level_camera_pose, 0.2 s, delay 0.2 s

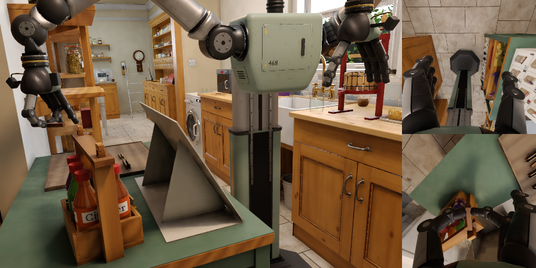R -400 138 742, 3 100 -3, 19 2 98, 6, tips 0 -14 129, 23 82 143, 0 10 130, -23 87 141. L 368 52 730, 0 100 0, -96 0 -29, 126, tips 0 76 145, 23 -74 147, 0 -74 147, -23 -74 147. Base. Camera 1227, -1 23 97, 100 5 0
R400534436503600497519502598006t500500500i500500500m500500500r500500500 L592513432500600500404500471126t500500500i500500500m500500500r500500500 B500500500

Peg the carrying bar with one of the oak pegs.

R403530430503600498489502599000t500503498m500495497r500504497 L592513433500600500404500471126
